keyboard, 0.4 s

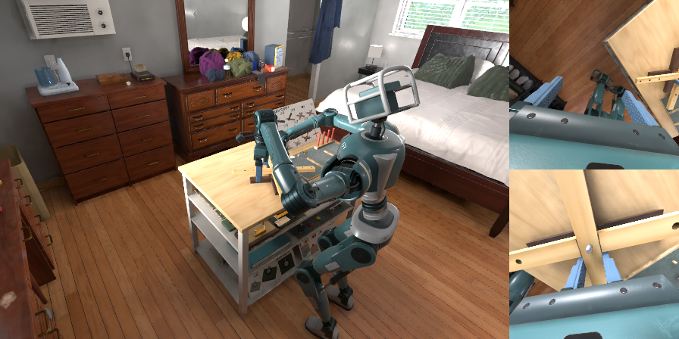R 166 903 1371, -1 100 0, -13 0 99, 30. L 45 591 890, 0 100 0, 23 0 97, 110. Base. Camera 978, 1 55 83, 100 -3 0

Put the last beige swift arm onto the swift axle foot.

R> f3 l1 z14
